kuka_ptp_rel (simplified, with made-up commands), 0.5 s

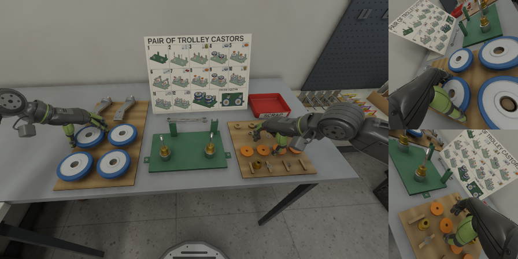R joints 55 72 -59 124 70 -56 17, 431 -238 45, 2 1 -100, 83 56 2, 56, tips 15 11 125, 24 82 125, 7 83 126, -10 40 66, -21 39 60. L joints 50 74 -49 93 103 -63 -41, 471 371 37, 1 0 -100, -63 78 -1, 96, tips 15 8 124, 21 -104 125, 4 -102 125, -13 -99 121, -28 -98 105. Torso joints 380. Base. Head 0 48. Camera 100 0 489, 67 0 -74, 0 -100 0

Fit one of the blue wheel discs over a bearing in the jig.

R: PTP_REL {A1 -0.04, A2 0.09, A3 0.02, A4 0.06, A5 0.01, A6 0.07, A7 0.00}
L: PTP_REL {A1 4.80, A2 -0.28, A3 1.75, A4 8.15, A5 -3.00, A6 -4.51, A7 11.00}
L: GRIP(81.4)
